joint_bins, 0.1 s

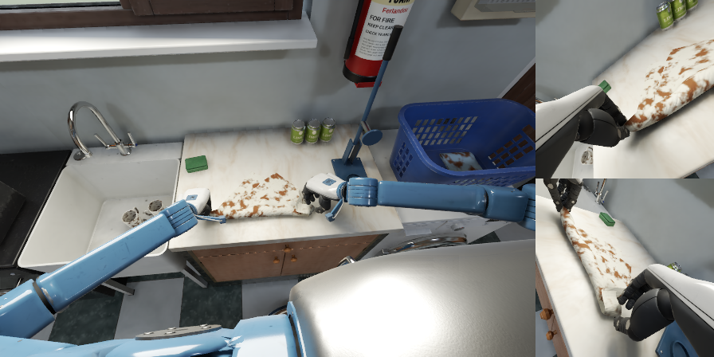R joints 42 41 -83 117 16 -60 56, 553 -40 955, 0 1 -100, 86 50 1, 27, tips 21 43 177, 30 91 178, 6 91 178, -18 92 173, -39 95 155. L joints 7 67 -46 119 15 -50 64, 547 379 946, 0 0 -100, -100 0 0, 0, tips 18 -70 174, 25 -81 180, 4 -70 178, -18 -70 172, -40 -73 155. Torso joints 652. Camera 122 185 1791, 56 -5 -82, -9 -100 0

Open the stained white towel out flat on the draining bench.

130 129 129 130 132 127 125 87 128 125 128 128 130 128 128 130 128 128 130 128 128 131 128 128 128 128 128 128 128 128 0 128 128 128 128 128 128 128 128 128 128 128 128 128 128 128 128
